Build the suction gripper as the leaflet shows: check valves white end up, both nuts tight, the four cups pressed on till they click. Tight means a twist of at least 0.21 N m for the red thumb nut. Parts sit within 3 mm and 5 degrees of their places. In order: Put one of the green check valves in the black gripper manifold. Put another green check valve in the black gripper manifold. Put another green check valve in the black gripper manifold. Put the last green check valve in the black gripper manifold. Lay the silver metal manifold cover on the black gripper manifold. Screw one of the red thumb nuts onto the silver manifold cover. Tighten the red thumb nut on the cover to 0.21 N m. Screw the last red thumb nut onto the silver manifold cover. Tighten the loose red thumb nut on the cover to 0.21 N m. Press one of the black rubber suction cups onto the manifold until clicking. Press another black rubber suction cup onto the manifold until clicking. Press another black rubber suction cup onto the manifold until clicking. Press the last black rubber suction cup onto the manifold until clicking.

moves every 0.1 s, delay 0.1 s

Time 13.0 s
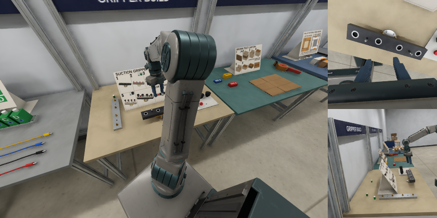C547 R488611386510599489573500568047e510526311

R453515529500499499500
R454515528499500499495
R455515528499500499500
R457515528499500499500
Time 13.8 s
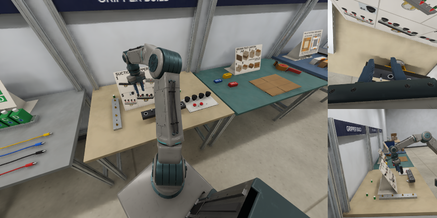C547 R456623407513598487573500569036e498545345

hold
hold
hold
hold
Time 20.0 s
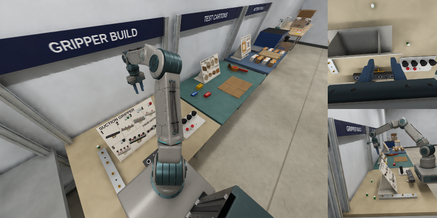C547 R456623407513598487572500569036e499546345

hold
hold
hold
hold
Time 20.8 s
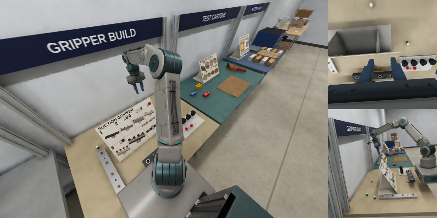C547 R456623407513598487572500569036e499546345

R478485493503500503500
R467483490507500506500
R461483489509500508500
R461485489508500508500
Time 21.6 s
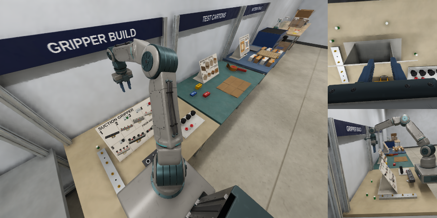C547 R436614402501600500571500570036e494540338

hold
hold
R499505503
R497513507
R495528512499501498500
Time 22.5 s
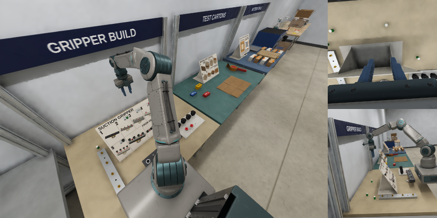C547 R433630408504600496572500569036e490550349

R492552519497501497500e482540526
R493552519498501497500e481541524
R493552518497501497500e481543521
R494553515497501497500e481545519
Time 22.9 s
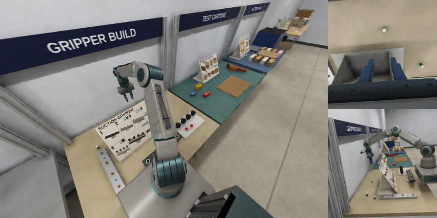C547 R430654417509599490573500568036e480571362

R494554513498501497500e481546516
R496555511499500498500
R497554508
R499553505
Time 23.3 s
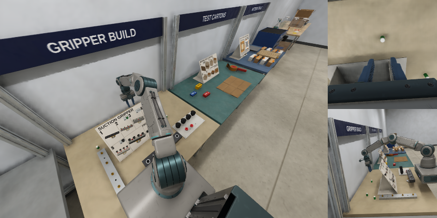C547 R428677422513598486574500567036e473590368

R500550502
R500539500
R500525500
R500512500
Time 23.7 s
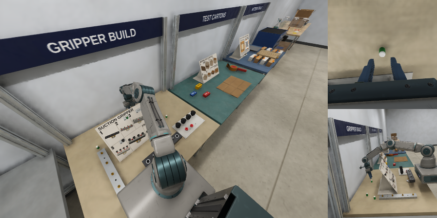C547 R427694423513598486574500567036e471599369

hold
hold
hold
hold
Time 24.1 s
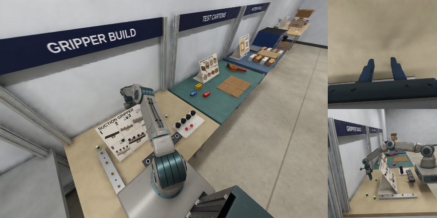C547 R427697423513598487574500567036e471601370

hold
R506496498500503500500
R514493496500509500500
R528494493500523500500
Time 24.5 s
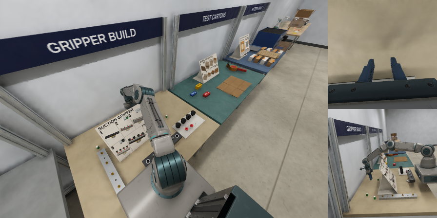C547 R428697423512598487575500566036e472600370

R537499491500534500500e534476504
R533503492500529500500
R520505494500516501500
R508505497500506500500
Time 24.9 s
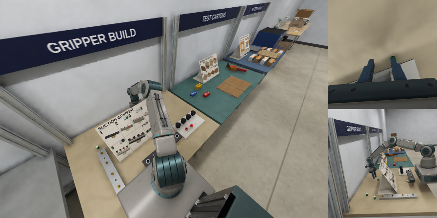C547 R441696419506598483595500532036e484590371

hold
hold
hold
R502496499499503500500
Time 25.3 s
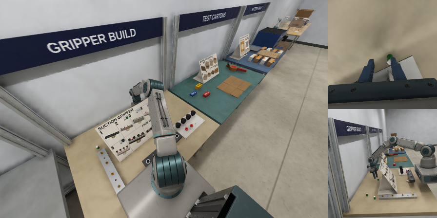C547 R443697419506598483596499530036e484590371

R506493498499509501500
R511494497500523501500
R514498496500533500500
R512503496500528500500
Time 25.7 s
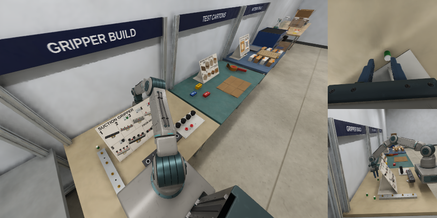C547 R446696418500598482600500501036e488586370

R508505498500516500500
R504505499500506500500
hold
hold
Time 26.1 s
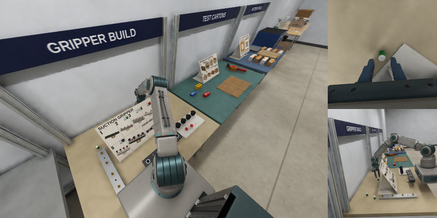C547 R449697417497598482599500487036e489585370

R500499500500500500500
R500500500
R500505500
R500511500
R500513500
R500511500
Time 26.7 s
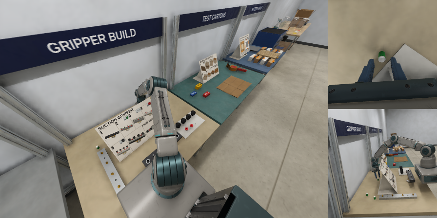C547 R449699417497598482599500487036e489587371

R500506500
hold
hold
R500500500500500500464
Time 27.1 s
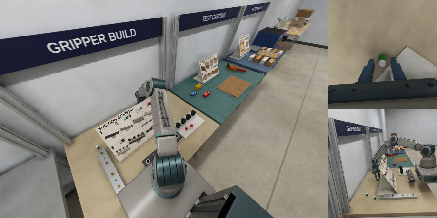C547 R449702417497598482599500487036e488589371

hold
hold
hold
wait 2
R500491500
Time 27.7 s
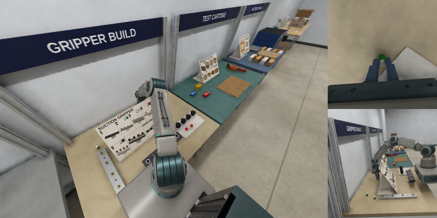C547 R449702417497598482599500487016e488589371

R500480500
R500464500
R502453501e508471490
R510448508e513473491
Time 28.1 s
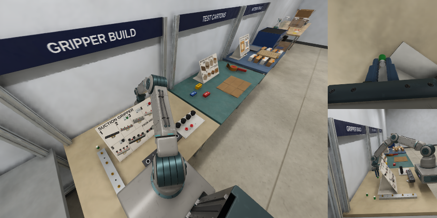C547 R449689417497598482599500487016e490580368

R521453516500498500500e517480493
R534465524499493500500e519492498
R542476529499489500500e520503503
R548485530500488499500e522509505
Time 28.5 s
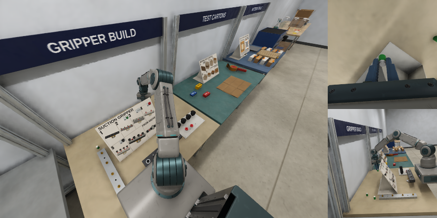C547 R461674426499598482600501495016e498576367

R552489526500488499500e523508504
R554491510500487500500
R553492493500486500500
R547494474500485500500
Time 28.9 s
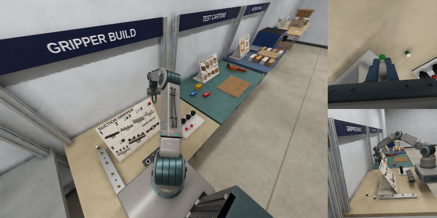C547 R483670430502598482599500514016e509574366

R540495462500485500500
R533496452500487500500
R529496448500488499500e523464470
R526497446500489500500
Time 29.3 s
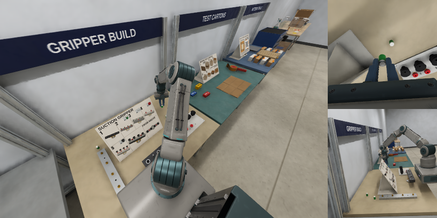C547 R498668412506598483594500533016e519559355

R525497446499489500500
R525497446499490500500
R525497446499490500500
R524497447500490500500
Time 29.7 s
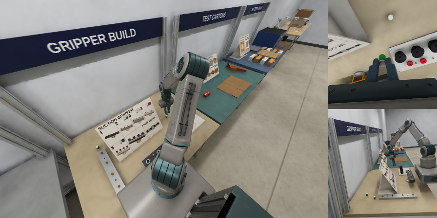C547 R507667393508598484589500545016e524549345

R524496447500490500500e508476466
R523496447499489499500e507478466
R524497447499489500500
R523498448499489500500
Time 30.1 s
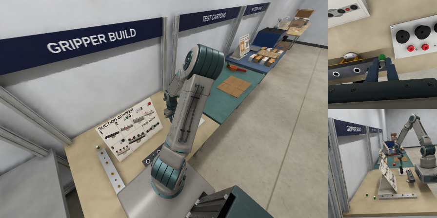C547 R516666371511598486581500559016e527539331

R521500451500490500500
R514506467
R507512485
R503510497499500500500
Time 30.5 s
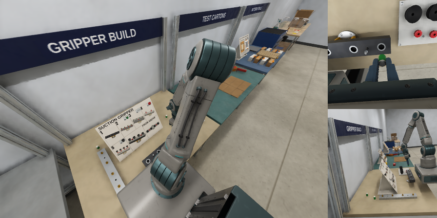C547 R524668354512598487574500567016e527533321

hold
hold
hold
R498505501
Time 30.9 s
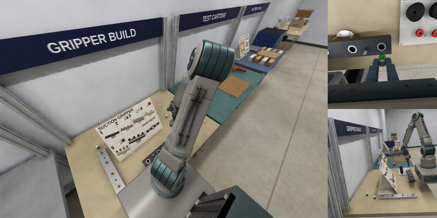C547 R524669353512598487574500567016e528534321

R497511500
R498519500
R499523500
R499521500
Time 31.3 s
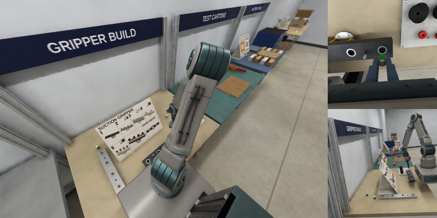C547 R523676353512598486574500567016e528538328

R499514500e502509514
R499507500e502505507
Re501502502
hold
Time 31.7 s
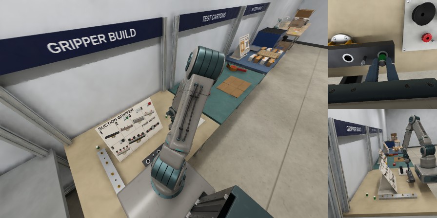C547 R523680353512598487574500567016e529540332

hold
R501502500
R501504501
R501506501
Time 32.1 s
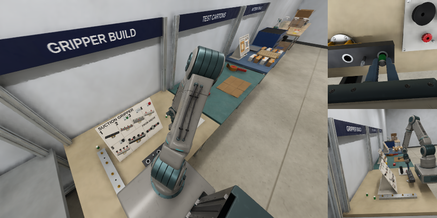C547 R523680353512598486574500567016e529540332

R500505500
R500503500
R500502500
hold
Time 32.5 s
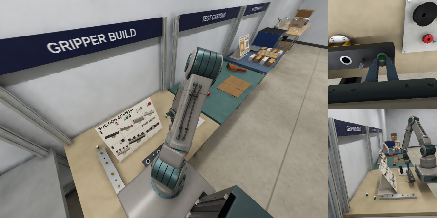C547 R523682354512598487574500567016e529542334

hold
R500502500
R500505500
R500507500
R500506500500500500515
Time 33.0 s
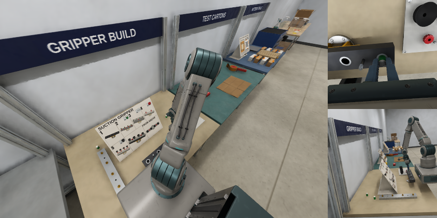C547 R523683354512598486574500567016e529543335

R500504500500500500514
hold
R500500500
hold
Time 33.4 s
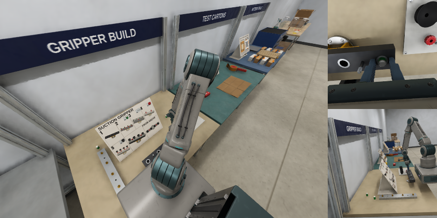C547 R523685354512598486574500567030e528544337

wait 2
R500493500
R499486502
R496480512
R492481524500500499505
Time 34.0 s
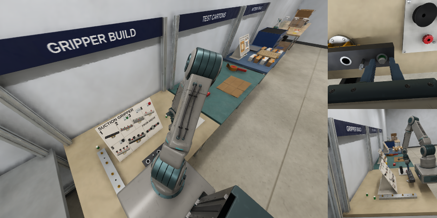C547 R523680356512598487574500567030e529541333

R489490537498500498500
R486501545496500497500e500519526
R485508549496500497500e499527533
R485510550497500497500e495528534
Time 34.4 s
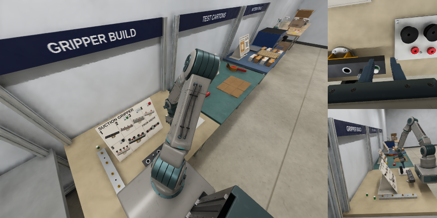C547 R517679373515597482574500567035e528547341

R485510549498500497500e492529533
R486511549498500497500e491530531
R486511549497500497500e490533530
R486510549497500497504
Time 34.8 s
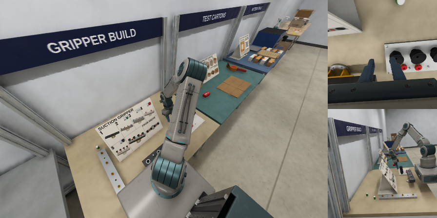C547 R512682391519596479574500567035e526556351

R485510549497500497500
R486513547497499497500
R487521540498499498497
R490527531
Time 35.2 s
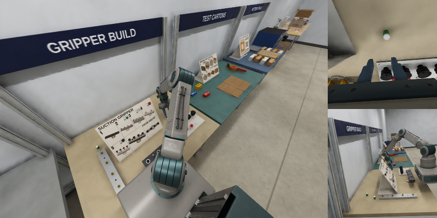C547 R506687410523594474574501567039e520572363

R495525517501500499500
R499519506
R501510500
hold
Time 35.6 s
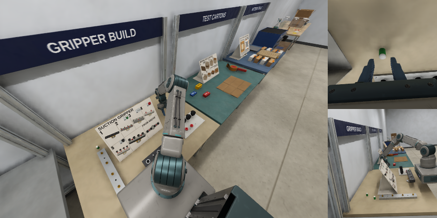C547 R505697417524594474574500567036e515584370

R500500500
hold
R500501500
R501505500
R502510499
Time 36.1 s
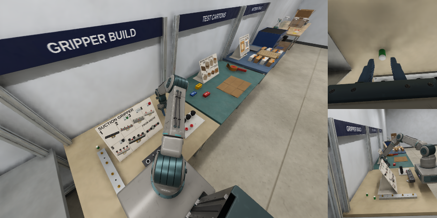C547 R505697417524594474574500567036e515584370

R501512499e504510503
R500511499e503509503
R500506500
hold
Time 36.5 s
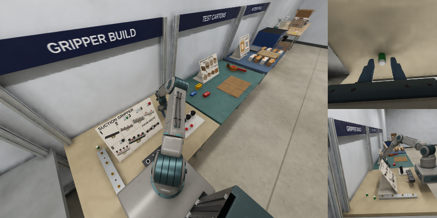C547 R505702416524594474574500567036e516588371

hold
R500500500500500500464
hold
hold
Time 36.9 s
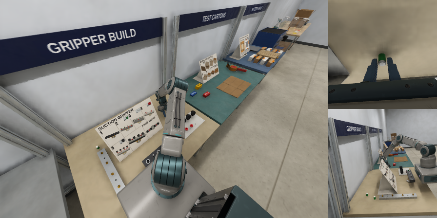C547 R505702417524594474574500567016e516588371

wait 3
R500493500
R500484500
R501469499
R501459498
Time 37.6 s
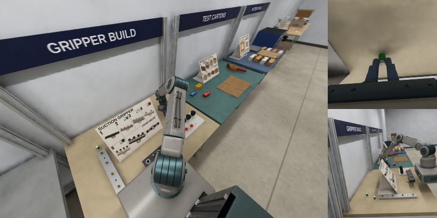C547 R505698417524594474574500567016e516584369

R500452493
R500453484
R501462469e509460476
R502474456
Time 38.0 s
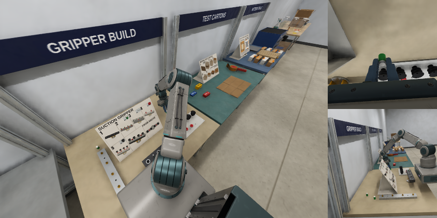C547 R505679412524594475574499567016e518567361

R502486449
R501493447
R500498446
R502500446
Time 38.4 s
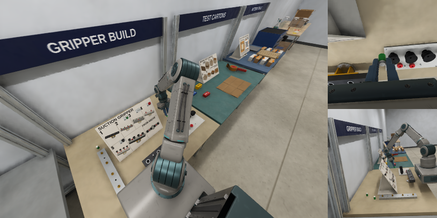C547 R506673391524594475574499567016e520553350

R501500445
R501500445e500480479
R501500445
R502500445
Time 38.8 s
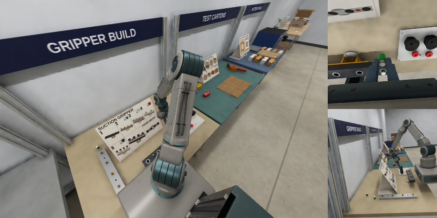C547 R506674368524594475574499567016e519544341

R501500445
R500501446
R500505453
R501508462
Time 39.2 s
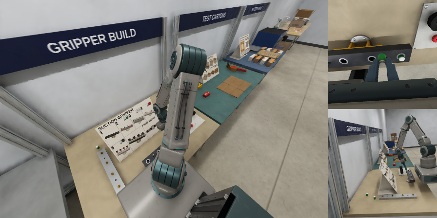C547 R506674346524594475574499567016e515538334

R500512478
R500514493
R500510501
hold
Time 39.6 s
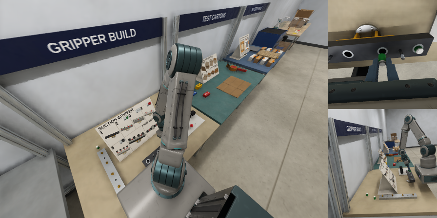C547 R506678338524594474574500567016e513540337

hold
hold
R500502500
R499505501e504505506
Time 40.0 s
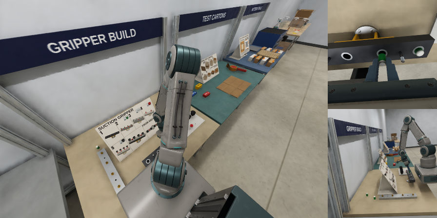C547 R506679339524594474574500567016e513540338

R499506501e503507508
R500506501e501506507
R500504500e499503504
Re499501501
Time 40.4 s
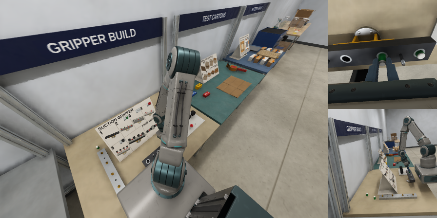C547 R506682339524594474574500567016e514543340

hold
hold
R500503500
R500505500
R500507500
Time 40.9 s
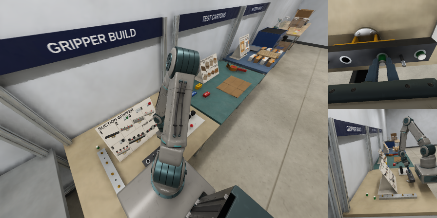C547 R506683339524594474574500567016e513544342

R500506500500500500515
R500504500500500500514
hold
hold
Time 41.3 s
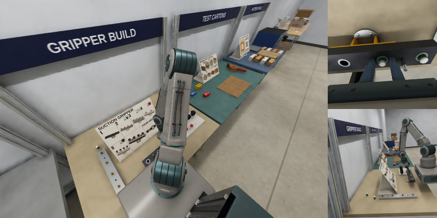C547 R506685339524594474574500567030e513545343

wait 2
R500492500
R498482500
R488471502
R476466504
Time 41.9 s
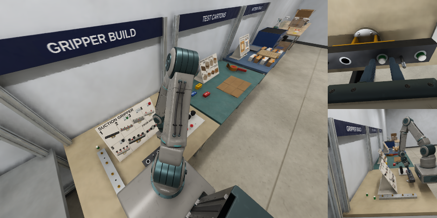C547 R506681339524594474574500567030e513542340

R463466507500500501500
R454470508501500502505
R450473509
R449475509501500502497
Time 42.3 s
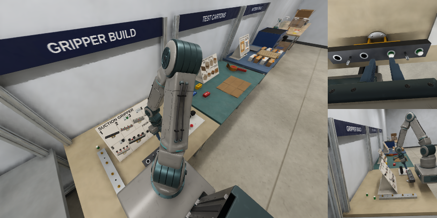C547 R490666342523594476574500567035e507534328

R449476509e487497496
R449476509501500501500e488499499
R449476509501500501500
R450476509501501502500
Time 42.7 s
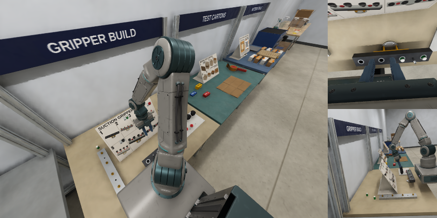C547 R471657345521595477574500568032e503533327

R450476509501501502500
R450476509502500502505
R449475509
R449475509501500501497
